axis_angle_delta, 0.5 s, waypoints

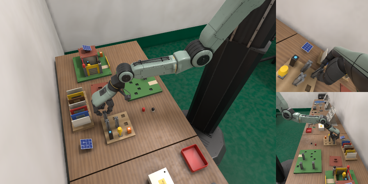R 594 -375 892, 1 0 -100, 82 -58 1, 9, tips 19 37 149, 21 77 150, 8 52 90, -13 49 80. Base. Camera 914 95 1675, -52 -41 -75, -63 78 1

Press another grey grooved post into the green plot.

position: 0.0 0.0 0.0; gripper: 0.0; thumb: 0.1 1.0 -0.2; index: 0.2 -1.0 -0.2; middle: 0.0 0.0 -0.2; ring: 0.0 0.0 -0.1
base: 0.0 0.0 0.0
